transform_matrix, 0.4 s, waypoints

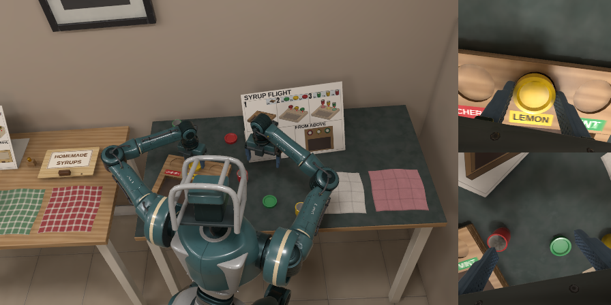R 455 -2 148, 0 0 -100, 0 -100 0, 110. L 426 298 50, 0 0 -100, 1 -100 0, 57. Base. Camera -608 -437 1547, 57 31 -76, 38 -92 -10
right matrix: 1.000 0.000 0.000 0.455 0.000 -1.000 0.000 -0.002 0.000 0.000 -1.000 0.148; gripper: 0.110
left matrix: 1.000 0.007 0.000 0.426 0.007 -1.000 -0.002 0.298 0.000 0.002 -1.000 0.050; gripper: 0.057
base: 0.000 0.000 0.000

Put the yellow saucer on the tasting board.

left matrix: 1.000 0.008 0.001 0.426 0.008 -1.000 -0.002 0.297 0.001 0.002 -1.000 0.045; gripper: 0.054
